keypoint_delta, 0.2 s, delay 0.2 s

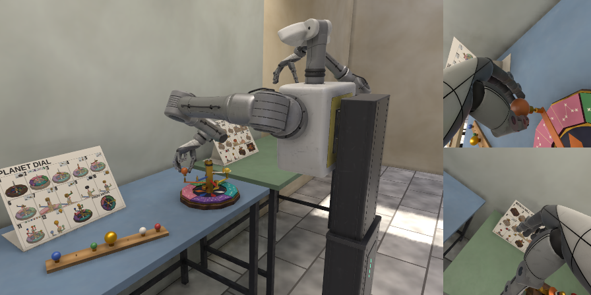R 336 90 1670, 0 100 0, -80 0 60, 104, tips 9 -10 133, 25 112 135, 7 113 135, -11 113 131. L -181 478 1393, -8 92 -38, 99 2 -14, 26, tips 15 -29 134, 26 -71 135, 7 -72 135, -11 -47 60. Base. Camera 611, 0 26 97, 100 1 0

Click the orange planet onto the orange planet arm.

R500500500t500500500 L509505504469497494499494490t500492498i499504499m500504499r500500500 B500500500
